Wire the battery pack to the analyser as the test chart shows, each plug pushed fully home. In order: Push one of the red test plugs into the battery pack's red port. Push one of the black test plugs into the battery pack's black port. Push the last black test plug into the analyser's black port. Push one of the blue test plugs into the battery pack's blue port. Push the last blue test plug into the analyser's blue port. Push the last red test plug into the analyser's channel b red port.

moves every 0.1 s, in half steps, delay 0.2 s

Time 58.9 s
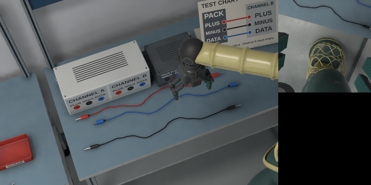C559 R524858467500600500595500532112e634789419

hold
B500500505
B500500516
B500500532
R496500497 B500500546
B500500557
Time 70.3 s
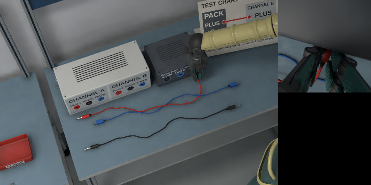C559 R537947541501600499594500534015e642837515

R494498515
R494498515
R498500501500500500500
hold
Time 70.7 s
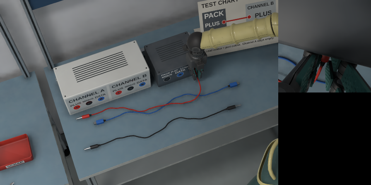C559 R537947542501600499594500534015e641838516

R498500501503500501500
hold
hold
hold
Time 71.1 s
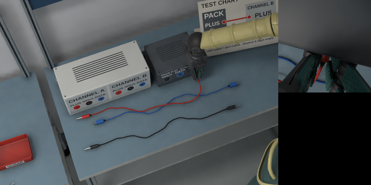C559 R537947542501600500594499533015e641837515

hold
R499498498
R500498496
R502498495
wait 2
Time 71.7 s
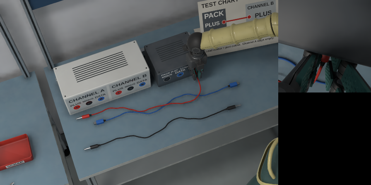C559 R537947542500600500594500534015e641837515

hold
R499498498500500500500
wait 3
R501498497500500500514
R501498497500500500508
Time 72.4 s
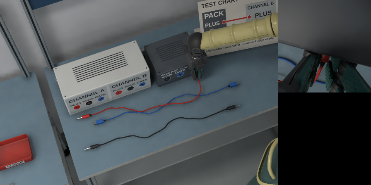C559 R537947542500600500594500534015e641837515

hold
hold
R501494497500500500517
R503480489
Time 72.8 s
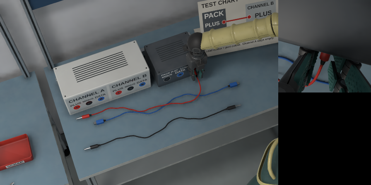C559 R537947542500600500594500534023e641837515

R507462476500506500500
R516440455500518500500e530464467
R523434442502532499500e536454457
R527452442502544499500
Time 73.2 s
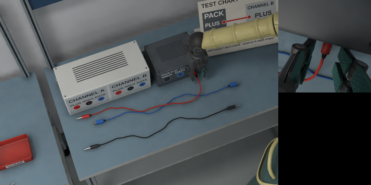C559 R538941538500600500595500530040e645832511

R529476450502552499500
R530492458501556497500
R531500465499556498500e505462459
R531504469500556500500e506466462
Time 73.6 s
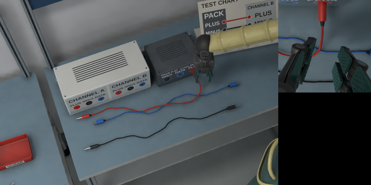C559 R544932527501600502600499495039e649821499

R532504471502554499500e500464459
R531504469501554497500e495464455
R530506467501556497500e493462451
R533508468502556499500e492464452
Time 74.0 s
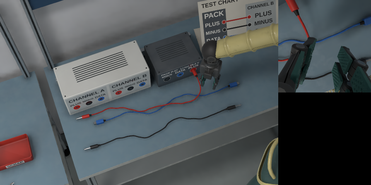C559 R552933520502600502589499454040e650813490

R537508468502554499500e492462448
R538510465502554499500e488464445
R539516460501554497500e486466446
R546526454501550497500e484468447
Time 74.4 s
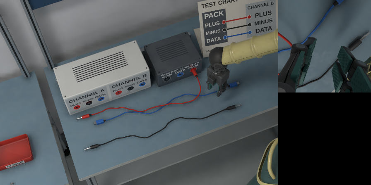C559 R559935513503600502561500421039e648804478

R546530456502542499500e485474453
R535528464502526499500e490482469
R522518478500512500500e493492483
R509508491e496496493
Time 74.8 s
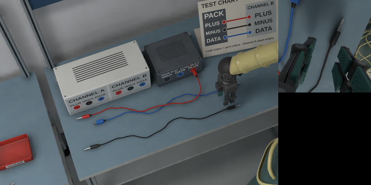C559 R569941503505600502530500405040e645799469

R503502496e498500501
Re499502503
hold
R500504500500500500492
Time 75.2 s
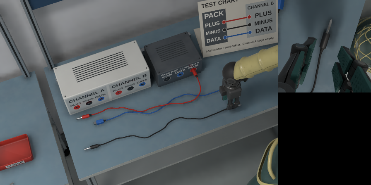C559 R571943501505600501527500404040e644798468

R500518500
R499538503e469508519
R500560504e451514532
R501566502e445516533
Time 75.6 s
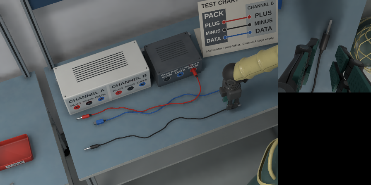C559 R571947501505600501527500404032e641799470

R500548500e457512522
R499524498500500500469e476508511
R499508498e490504503
Re498500501
